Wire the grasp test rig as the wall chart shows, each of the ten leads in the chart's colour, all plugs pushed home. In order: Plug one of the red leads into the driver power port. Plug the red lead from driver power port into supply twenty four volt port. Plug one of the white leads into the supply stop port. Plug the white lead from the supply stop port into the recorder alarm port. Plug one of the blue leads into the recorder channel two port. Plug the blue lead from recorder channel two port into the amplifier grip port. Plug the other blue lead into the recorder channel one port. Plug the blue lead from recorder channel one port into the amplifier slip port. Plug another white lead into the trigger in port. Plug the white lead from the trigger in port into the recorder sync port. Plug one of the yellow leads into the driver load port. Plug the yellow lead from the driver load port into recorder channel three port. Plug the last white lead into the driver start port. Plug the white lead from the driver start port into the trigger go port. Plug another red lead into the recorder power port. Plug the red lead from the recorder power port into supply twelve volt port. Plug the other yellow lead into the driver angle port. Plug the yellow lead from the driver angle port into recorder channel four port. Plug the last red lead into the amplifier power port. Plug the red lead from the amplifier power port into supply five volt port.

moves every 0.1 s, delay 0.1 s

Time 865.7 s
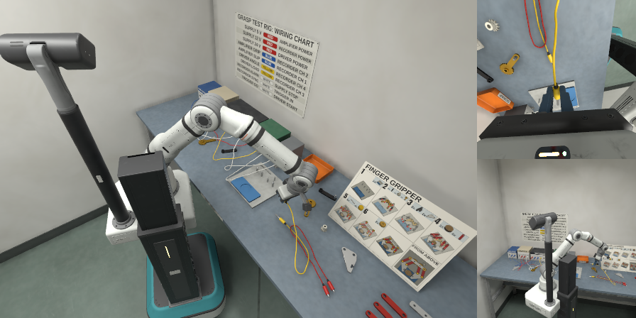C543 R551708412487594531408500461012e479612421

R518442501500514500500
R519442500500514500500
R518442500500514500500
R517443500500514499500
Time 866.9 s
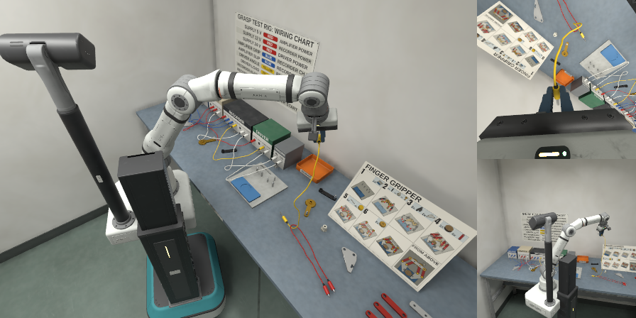C543 R569630412535590527407529524012e463599426

R502472500501506492500
R501472500501506492500
R500471501501506492500
R501470500501506491500
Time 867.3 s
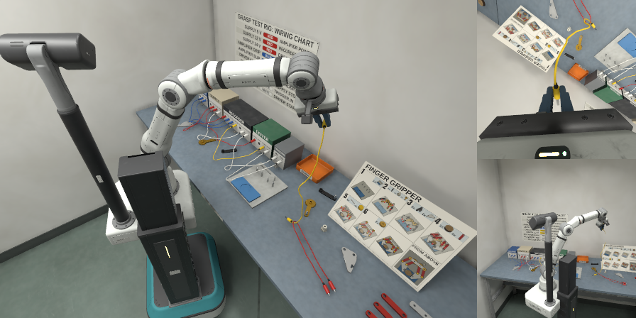C543 R570616412550583524415541533012e457596428

R501463500501505490500
R500456500501504489500
R500459500500503491500
R500469500499501494500
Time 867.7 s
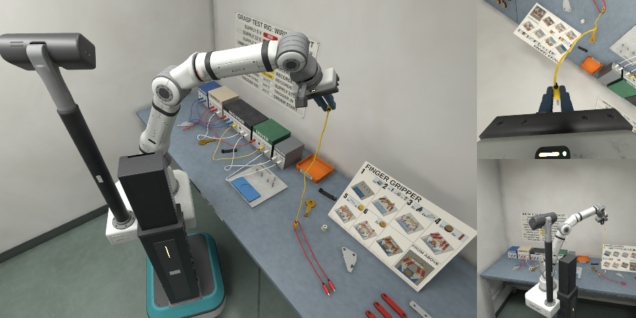C543 R570600412563575521425553540012e453594429

R501484500
R500494500500500499500
hold
hold
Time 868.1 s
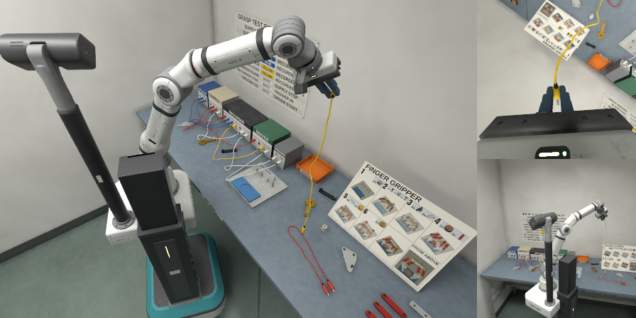C543 R570592412567571519428557541012e454595428

hold
hold
R500500500
hold
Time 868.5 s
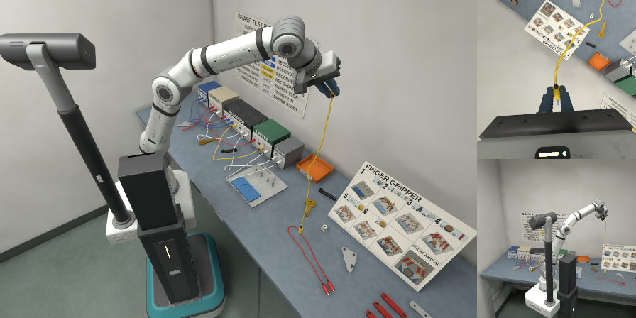C543 R570592412568571519429557541012e453595428

hold
hold
hold
hold
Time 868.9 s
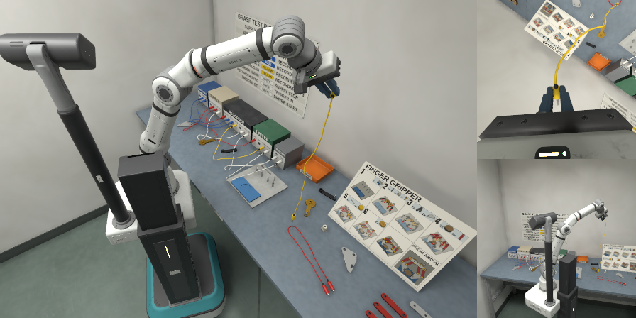C543 R570592412568571519428557541012e453595428

hold
hold
hold
hold
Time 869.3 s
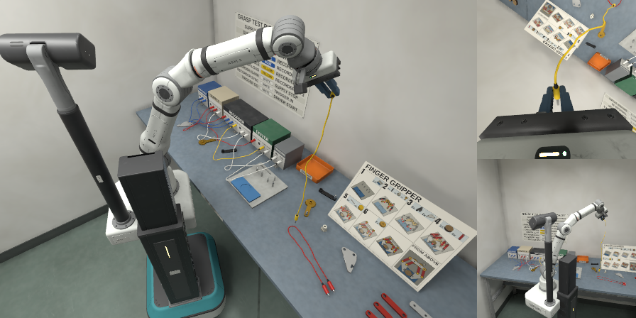C543 R570592412568571519428557541012e453595428

hold
hold
hold
hold
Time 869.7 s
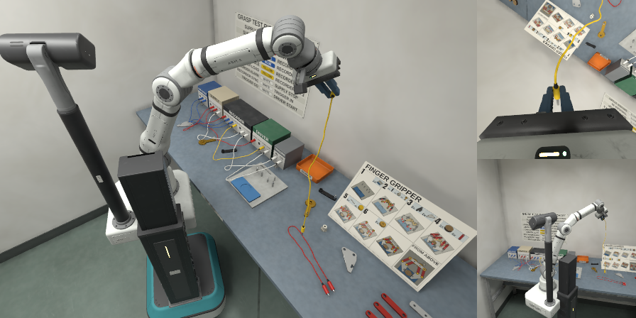C543 R570592412568571519428557541012e453595428

hold
hold
hold
hold
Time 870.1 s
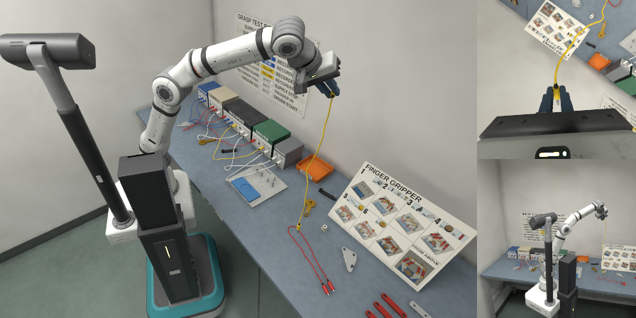C543 R570592412568571519428557541012e453595428

hold
hold
hold
hold
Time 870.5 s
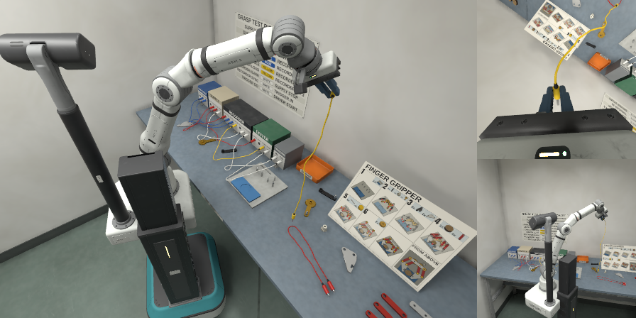C543 R570592412568571519428557541012e453595428

hold
hold
hold
hold
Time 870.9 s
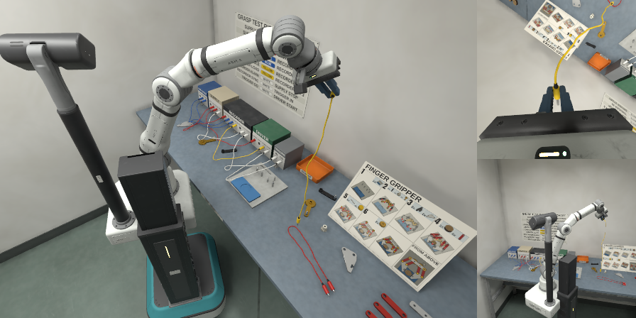C543 R570592412568571519428557541012e453595428

hold
hold
hold
hold
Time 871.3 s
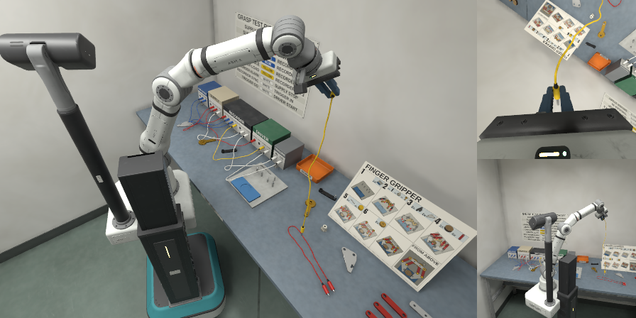C543 R570592412568571519428557541012e453595428

hold
hold
hold
hold
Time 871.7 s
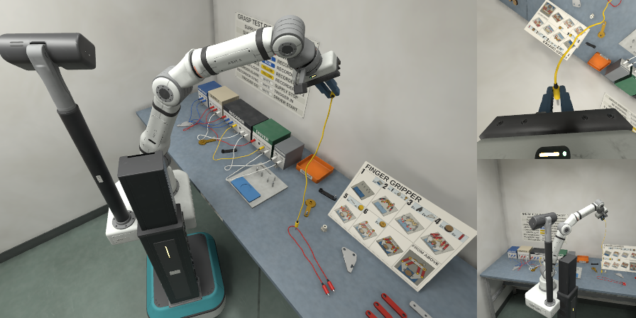C543 R570592412568571519428557541012e453595428

hold
hold
hold
hold
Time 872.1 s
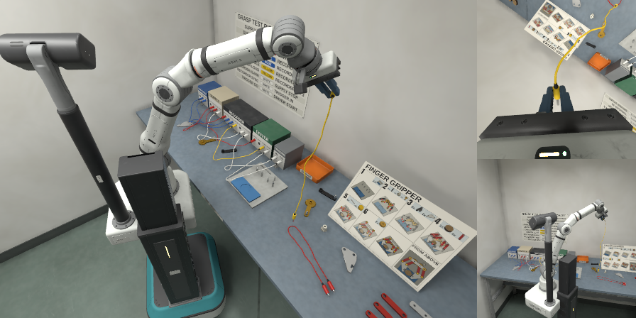C543 R570592412568571519428557541012e453595428

hold
hold
hold
hold
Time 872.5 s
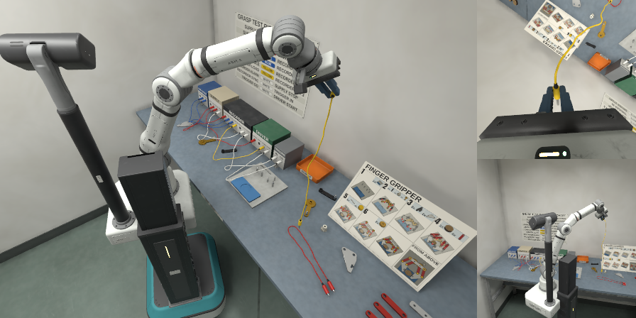C543 R570592412568571519428557541012e453595428

hold
hold
hold
hold
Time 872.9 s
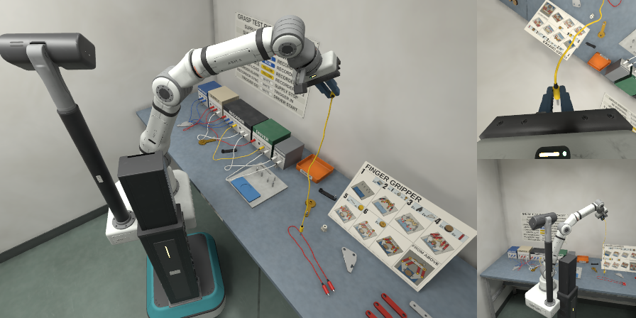C543 R570592412568571519428557541012e453595428

hold
hold
hold
hold
